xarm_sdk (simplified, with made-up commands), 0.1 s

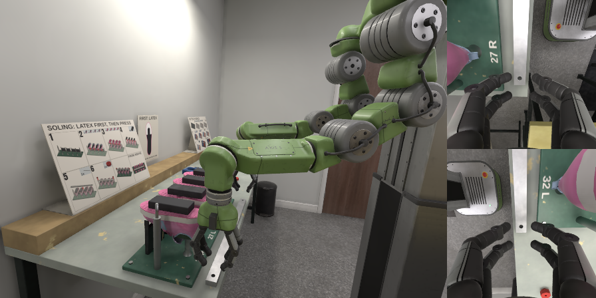R 449 -105 879, 0 0 -100, 100 1 0, 33, tips 19 -25 146, 18 24 146, -18 24 146, -18 -24 146. L 444 348 863, 0 0 -100, -100 0 0, 33, tips 18 24 146, 18 -24 147, -18 -24 146, -18 24 146. Base. Camera 333 781 1219, 23 -95 -18, -97 -25 5
right.set_servo_cartesian([449.1, -104.7, 879.4, 180.0, -0.2, 90.4])
right.set_gripper_position(222)
right.move_thumb(18.7, -25.0, 146.4)
right.move_index(18.4, 23.9, 146.2)
right.move_middle(-18.4, 23.9, 146.3)
right.move_ring(-18.4, -23.8, 146.3)
left.set_servo_cartesian([444.4, 348.4, 863.4, -180.0, 0.1, -90.0])
left.set_gripper_position(221)
left.move_thumb(18.3, 24.5, 146.4)
left.move_index(18.4, -24.3, 146.8)
left.move_middle(-18.4, -24.4, 146.1)
left.move_ring(-18.4, 24.3, 146.3)
base.move(0.0, 0.0, 0.0)

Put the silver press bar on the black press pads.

right.set_servo_cartesian([448.6, -104.1, 877.8, 180.0, -0.3, 90.4])
right.set_gripper_position(224)
right.move_thumb(18.7, -24.9, 146.5)
right.move_index(18.4, 24.4, 146.3)
right.move_middle(-18.4, 24.4, 146.4)
right.move_ring(-18.4, -24.9, 146.5)
left.set_servo_cartesian([444.6, 348.2, 860.7, -179.9, 0.1, -90.0])
left.set_gripper_position(223)
left.move_thumb(18.3, 24.7, 146.4)
left.move_index(18.4, -24.9, 146.0)
left.move_middle(-18.4, -24.8, 146.2)
left.move_ring(-18.4, 24.6, 146.4)
